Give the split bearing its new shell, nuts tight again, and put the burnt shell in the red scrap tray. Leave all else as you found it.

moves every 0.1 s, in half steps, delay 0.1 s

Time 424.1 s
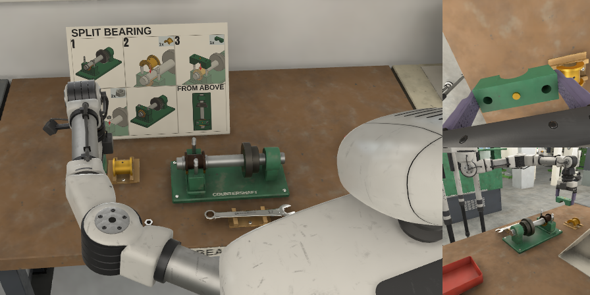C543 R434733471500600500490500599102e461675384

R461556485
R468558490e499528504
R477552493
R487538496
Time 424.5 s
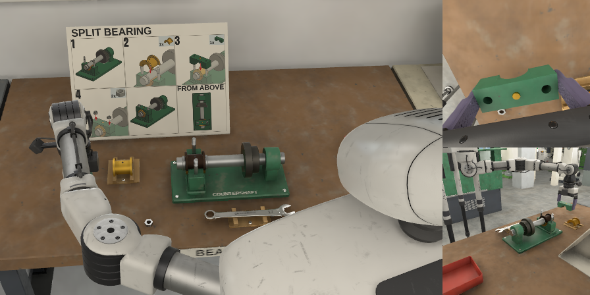C543 R426745468500600500490500599102e461682384

R497528497
R501518498
R503514499
R501512498
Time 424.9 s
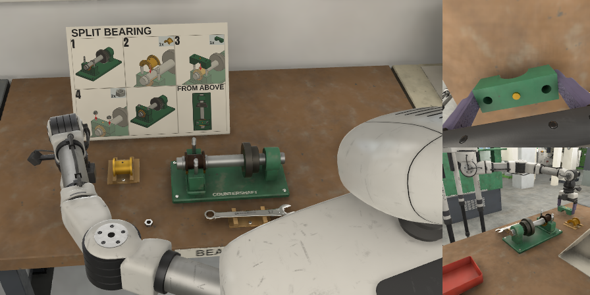C543 R424752467500600500490500599102e461686385

R500508500
R500504500
R500500500
hold
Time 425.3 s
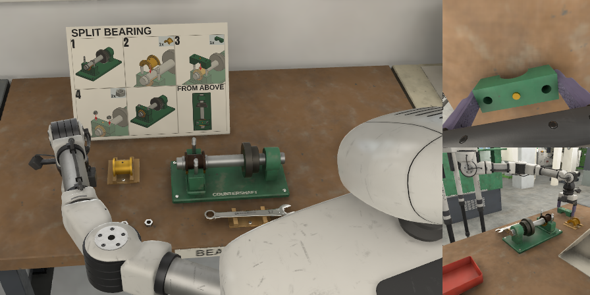C543 R424755467500600500490500599102e461687385

hold
hold
R500496500
R500498500
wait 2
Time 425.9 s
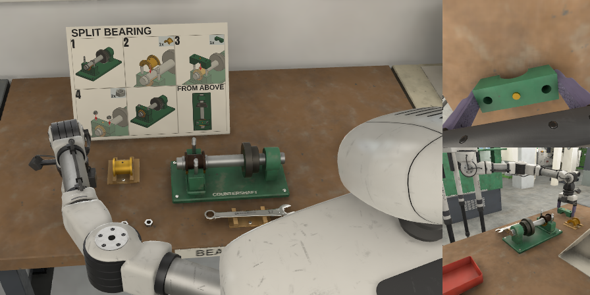C543 R424755467500600500490500599102e461687385

hold
R500496500
hold
hold
R502500501500500500514
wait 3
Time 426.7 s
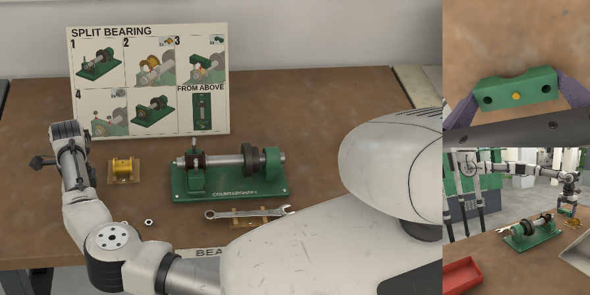C543 R424755467500600500490500599110e461688385

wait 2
R501490498
R501478498e499482497
R500468500
R500468500
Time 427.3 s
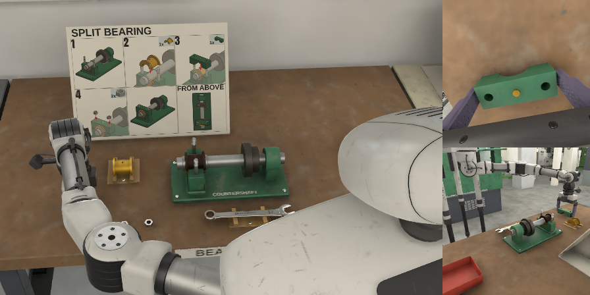C543 R424753467500600500490500599110e461685385

R502470501
R502470501500502500496
R511464506500510500500
R522460509500518500492
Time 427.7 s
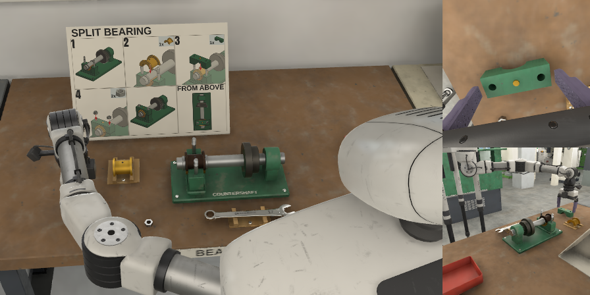C543 R425746467500600500491500600110e461682384

R530460512500524500500
R535460509500528500496e500474500
R537458510500530500500
R540460513500530500496
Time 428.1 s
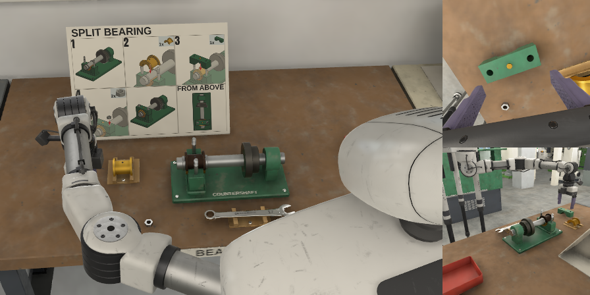C543 R430739469500600500505500600098e461679384

R543466516499530497500
R544474519499532497496
R544478519500534500500
R544480519500536500495e504486508
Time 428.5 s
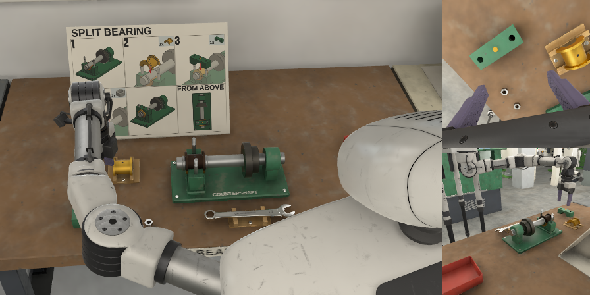C543 R439732473500600500530500596090e462675385

R547482517500536500500
R546482519500536500495
R546486519500538500500
R548484522500538500496
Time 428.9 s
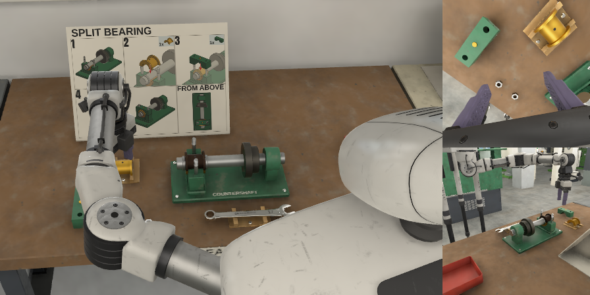C543 R447728476500600500550500587080e462673387

R550488520500538500500e508490515
R553488519500538500495
R553490519500538500500
R552490521501538498497
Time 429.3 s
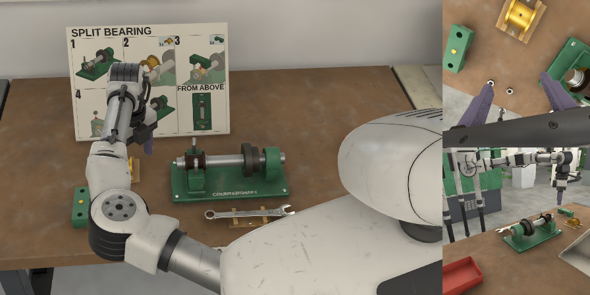C543 R459726480500600500573500568071e464672390

R554492522498538499500
R554494522498536499497e512494523
R554494522500536500500
R552494521500534500497
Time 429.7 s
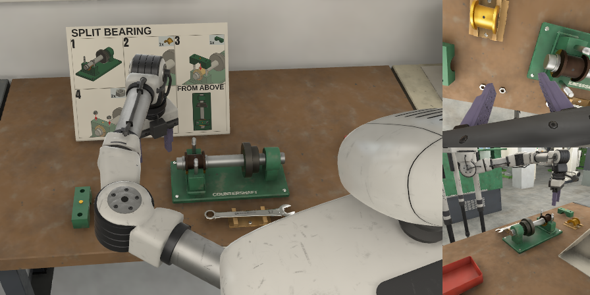C543 R468724484500600500587500549065e466671394

R554498522500532500500
R556500522500530500500
R560502523500530500500e516500528
R563504525500530500500
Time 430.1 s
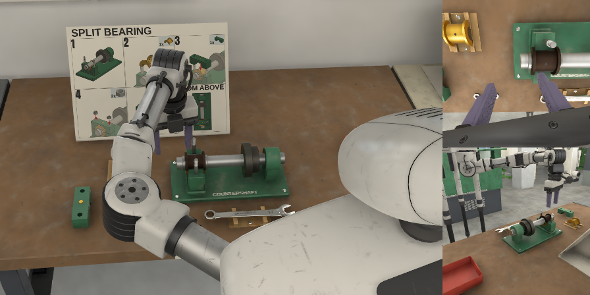C543 R481724489500600500597500526062e469672401

R554510522500524500500
R539516517501518498503
R518520508
R506522502
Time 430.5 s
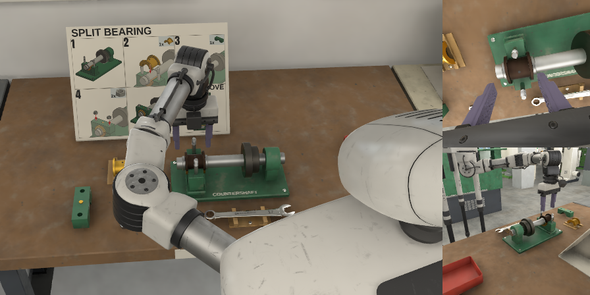C543 R490726493500600500599500510062e471673405

R500524500500500500496e498504499
R500524500
R500516500
hold
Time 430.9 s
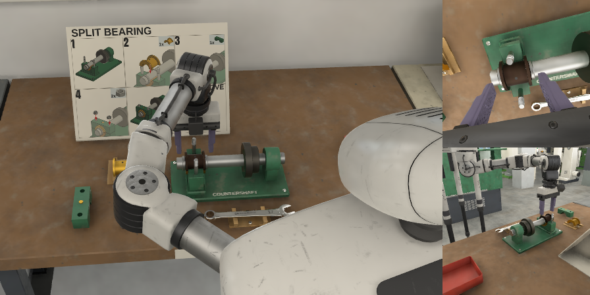C543 R491730493500600500600500510060e471675405

hold
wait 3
R500504500500500500503
R500510500
R500514500
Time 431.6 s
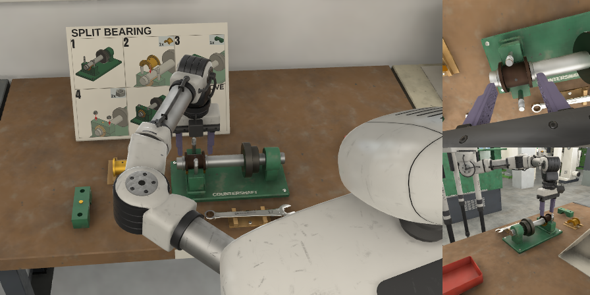C543 R490731493500600500600500510060e471675405

R499516502500500500497
R499514502
R498512499
R498506499500500500507
